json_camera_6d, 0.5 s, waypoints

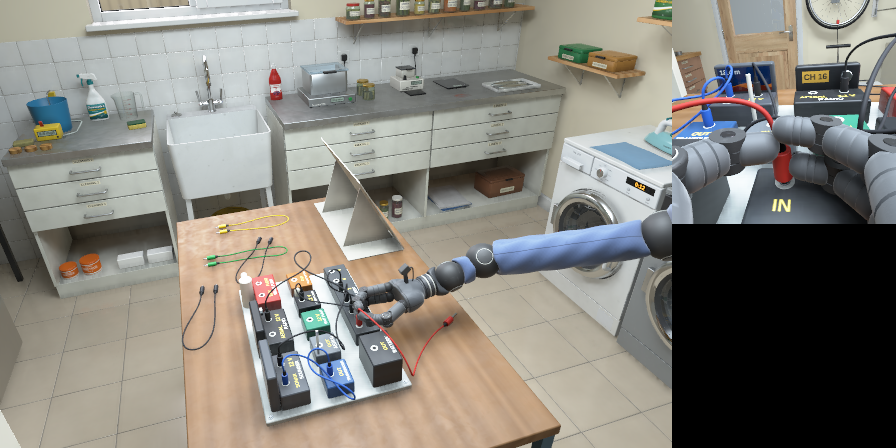R 51 219 1189, -91 32 -25, -36 -33 87, 0, tips 0 -15 159, 15 1 159, -15 14 161. Base. Camera 871, -3 -87 -50
{"arm": {"position": [0.051, 0.219, 1.189], "rotation": [-0.198, -0.889, -0.413, -0.359, -0.326, 0.874], "gripper": 0.000, "thumb": [0.000, -0.015, 0.159], "index": [0.015, 0.001, 0.159], "middle": [-0.015, 0.014, 0.161]}, "base": [0.000, 0.000, 0.000]}

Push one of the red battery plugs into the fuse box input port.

{"arm": {"position": [0.052, 0.231, 1.195], "rotation": [-0.208, -0.883, -0.421, -0.357, -0.332, 0.873], "gripper": 0.000, "thumb": [0.000, -0.001, 0.151], "index": [0.015, -0.008, 0.154], "middle": [-0.015, 0.001, 0.154]}, "base": [0.000, 0.000, 0.000]}
